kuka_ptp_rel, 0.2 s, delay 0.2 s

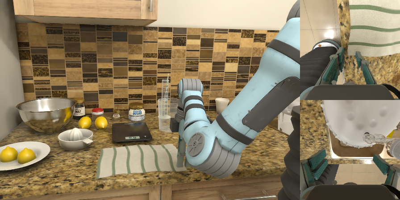R joints 68 21 46 9 -115 -16, 521 -387 211, 0 0 -100, 0 -100 0, 120. L joints 9 29 110 30 -111 98, 354 332 48, 10 2 -99, 99 -3 10, 33. Torso joints 488. Camera -280 552 401, 96 -17 -24, -17 -99 2

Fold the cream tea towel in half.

R: PTP_REL {A1 -0.12, A2 0.02, A3 0.30, A4 0.07, A5 -0.16, A6 0.05}
L: PTP_REL {A1 -0.62, A2 -0.78, A3 -2.67, A4 -1.01, A5 2.42, A6 -1.44}
